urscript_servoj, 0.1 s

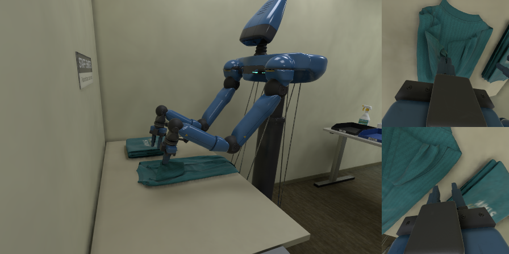R joints -7 32 86 0 -108 -47, 639 -145 115, 18 2 -98, 79 -59 13, 32. L joints -7 31 86 17 -105 15, 628 81 110, 16 -31 -94, 0 -95 31, 2. Torso joints 616. Base. Camera 839 1029 571, -33 -90 -27, -94 34 3
servoj([-0.1253, 0.5663, 1.5091, 0.0011, -1.8881, -0.8135]) # right
rq_move(169) # right
servoj([-0.1289, 0.5403, 1.5042, 0.2984, -1.8288, 0.2617]) # left
rq_move(249) # left
set_torso([0.616])
set_base([0.000, 0.000, 0.0000])

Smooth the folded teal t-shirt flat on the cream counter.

servoj([-0.1463, 0.5722, 1.4940, 0.0100, -1.8839, -0.6630]) # right
servoj([-0.0717, 0.5308, 1.5331, 0.3759, -1.8357, 0.2422]) # left
rq_move(255) # left
